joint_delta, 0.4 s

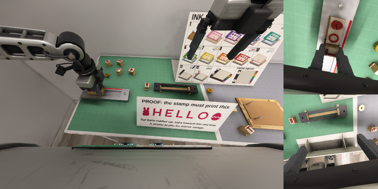R joints 90 51 -61 119 -74 115 -108, 349 -202 245, 0 0 -100, 0 -100 0, 110. L joints 101 52 -114 124 -93 73 -25, 355 194 53, 0 0 -100, 100 -9 0, 25. Torso joints 422. Base. Head 0 59. Camera 108 0 419, 52 0 -86, 0 -100 0

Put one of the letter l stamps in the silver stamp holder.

L494501498498494496505495 B500500500
